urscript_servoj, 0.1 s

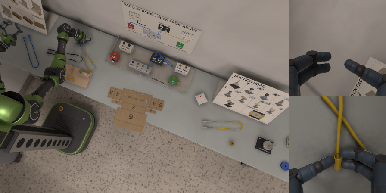R joints -21 40 50 -40 -82 -96, 701 -59 -6, 5 2 -100, -51 86 -1, 8, tips 0 -13 129, 12 12 131, -12 12 131. L joints 20 -17 134 52 -51 -35, 533 250 323, 84 -16 52, 46 -30 -84, 23, tips 0 20 130, 12 -19 130, -12 -19 131. Torso joints 639. Base. Camera 173 -803 1438, 21 8 -97, 39 -92 0
servoj([-0.3619, 0.6992, 0.8799, -0.6905, -1.4255, -1.6733]) # right
rq_move(238) # right
set_thumb([0.000, -0.013, 0.129]) # right
set_index([0.012, 0.012, 0.131]) # right
set_middle([-0.012, 0.012, 0.131]) # right
servoj([0.3514, -0.3041, 2.3438, 0.9137, -0.8910, -0.6147]) # left
rq_move(209) # left
set_thumb([0.000, 0.020, 0.130]) # left
set_index([0.012, -0.019, 0.130]) # left
set_middle([-0.012, -0.019, 0.131]) # left
set_torso([0.639])
set_base([0.000, 0.000, 0.0000])

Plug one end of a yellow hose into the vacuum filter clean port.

servoj([-0.3621, 0.6989, 0.8675, -0.6877, -1.4182, -1.6667]) # right
rq_move(255) # right
set_thumb([0.000, -0.011, 0.127]) # right
set_index([0.012, 0.010, 0.129]) # right
set_middle([-0.012, 0.009, 0.129]) # right
servoj([0.3507, -0.3019, 2.3433, 0.9115, -0.8920, -0.6121]) # left
set_thumb([0.000, 0.021, 0.129]) # left
set_middle([-0.012, -0.020, 0.130]) # left
set_base([0.000, 0.000, 0.0001])
